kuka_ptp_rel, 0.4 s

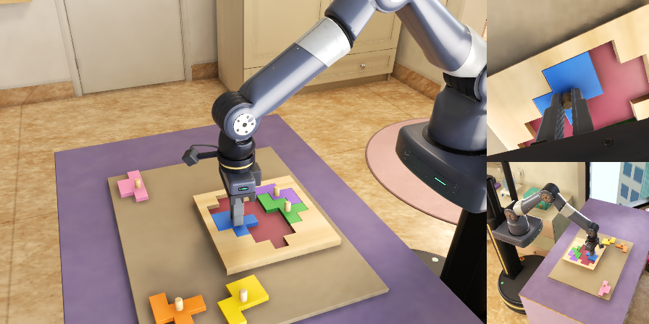R joints -3 60 62 0 58 10, 631 34 40, 0 0 -100, -12 -99 0, 12. Torso joints 505. Base. Camera 868 702 621, -30 -79 -54, -94 35 0

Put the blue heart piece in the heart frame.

PTP_REL {A1 -0.06, A2 0.12, A3 -0.28, A4 -0.05, A5 0.19, A6 0.07}
GRIP(25.5)
